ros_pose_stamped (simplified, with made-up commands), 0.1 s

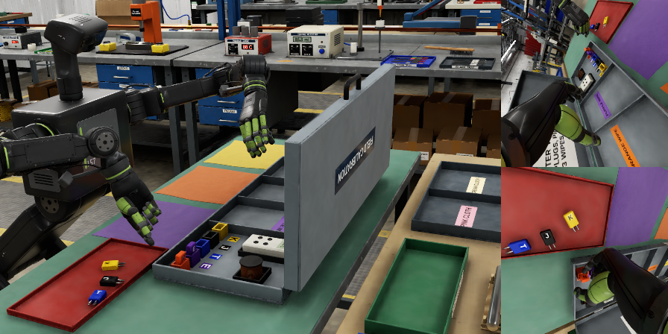R 443 -287 103, 74 -30 -60, -34 60 -72, 19, tips 15 23 125, 15 71 126, 6 44 74, -10 40 66, -21 39 59. L 524 130 182, 41 1 -91, -2 100 1, 90, tips 15 6 124, 21 -99 126, 4 -100 126, -13 -100 122, -28 -100 105. Base. Camera 1185 -1250 679, -42 84 -34, 90 44 -5
right_pose: {position: {x: 0.4435, y: -0.2872, z: 0.1030}, orientation: {x: -0.323, y: 0.835, z: -0.307, w: 0.323}}
right_gripper: {position: 0.0194}
right_thumb: {thumb_x: 0.0155, thumb_y: 0.0231, thumb_z: 0.1246}
right_index: {index_x: 0.0155, index_y: 0.0712, index_z: 0.1260}
right_middle: {middle_x: 0.0062, middle_y: 0.0438, middle_z: 0.0739}
right_ring: {ring_x: -0.0100, ring_y: 0.0399, ring_z: 0.0656}
right_little: {little_x: -0.0213, little_y: 0.0391, little_z: 0.0594}
left_pose: {position: {x: 0.5245, y: 0.1300, z: 0.1824}, orientation: {x: -0.008, y: 0.977, z: 0.005, w: 0.211}}
left_gripper: {position: 0.0904}
left_thumb: {thumb_x: 0.0148, thumb_y: 0.0059, thumb_z: 0.1242}
left_index: {index_x: 0.0211, index_y: -0.0994, index_z: 0.1256}
left_middle: {middle_x: 0.0045, middle_y: -0.0996, middle_z: 0.1257}
left_ring: {ring_x: -0.0129, ring_y: -0.0995, ring_z: 0.1216}
left_little: {little_x: -0.0283, little_y: -0.0995, little_z: 0.1050}
base: {forward: 0.0000, left: 0.0000, turn_left: 0.000}

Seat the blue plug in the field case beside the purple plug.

right_pose: {position: {x: 0.4374, y: -0.2989, z: 0.1024}, orientation: {x: -0.379, y: 0.819, z: -0.330, w: 0.276}}
right_gripper: {position: 0.0190}
right_thumb: {thumb_x: 0.0157, thumb_y: 0.0232, thumb_z: 0.1246}
right_index: {index_x: 0.0154, index_y: 0.0708, index_z: 0.1260}
right_middle: {middle_x: 0.0058, middle_y: 0.0434, middle_z: 0.0732}
right_ring: {ring_x: -0.0100, ring_y: 0.0399, ring_z: 0.0657}
right_little: {little_x: -0.0211, little_y: 0.0392, little_z: 0.0595}
left_pose: {position: {x: 0.5246, y: 0.1300, z: 0.1825}, orientation: {x: -0.008, y: 0.977, z: 0.005, w: 0.211}}
left_thumb: {thumb_x: 0.0149, thumb_y: 0.0052, thumb_z: 0.1242}
left_index: {index_x: 0.0210, index_y: -0.0985, index_z: 0.1256}
left_middle: {middle_x: 0.0045, middle_y: -0.0998, middle_z: 0.1257}
left_ring: {ring_x: -0.0128, ring_y: -0.0992, ring_z: 0.1215}
left_little: {little_x: -0.0282, little_y: -0.0997, little_z: 0.1051}
